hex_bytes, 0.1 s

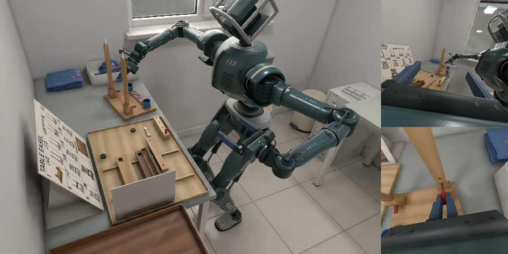R -352 761 1391, -56 71 -43, -60 0 80, 10. L 178 574 750, -71 -14 69, 70 0 71, 110. Base. Camera 876, 4 61 79, 100 -6 0

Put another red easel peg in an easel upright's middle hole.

8137FA814800800800FFF800800800800800800000800800800
